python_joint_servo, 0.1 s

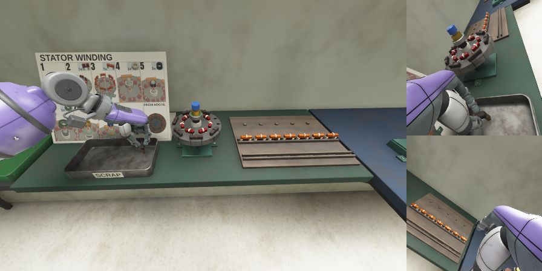R joints 28 91 57 106 95 -103 18, 391 -431 315, 0 0 -100, 100 0 0, 72, tips 15 -12 123, 15 106 124, 6 43 74, -10 40 66. L joints 103 53 -63 96 92 -66 -23, 562 173 48, -1 0 -100, -50 87 1, 0, tips 14 -36 124, 18 -58 126, 7 -45 62, -10 -44 55. Torso joints 305. Base. Head -3 41. Camera 202 -4 384, 75 -3 -66, -4 -100 0
right.servo_j([0.485, 1.596, 0.999, 1.852, 1.656, -1.795, 0.310])
right.gripper.move(0.072)
right.move_thumb(0.015, -0.012, 0.123)
right.move_index(0.015, 0.106, 0.124)
right.move_middle(0.006, 0.043, 0.074)
right.move_ring(-0.010, 0.040, 0.066)
left.servo_j([1.798, 0.930, -1.107, 1.678, 1.610, -1.156, -0.400])
left.gripper.move(0.000)
left.move_thumb(0.014, -0.036, 0.124)
left.move_index(0.018, -0.058, 0.126)
left.move_middle(0.007, -0.045, 0.062)
left.move_ring(-0.010, -0.044, 0.055)
torso.move(0.305)
base.move(0.000, 0.000, 0.000)
head.move(-0.044, 0.716)

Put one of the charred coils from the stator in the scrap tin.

right.move_index(0.016, 0.106, 0.124)
left.servo_j([1.765, 0.928, -1.114, 1.674, 1.591, -1.125, -0.413])
left.move_thumb(0.015, -0.036, 0.124)
left.move_index(0.017, -0.058, 0.126)
left.move_ring(-0.010, -0.043, 0.055)
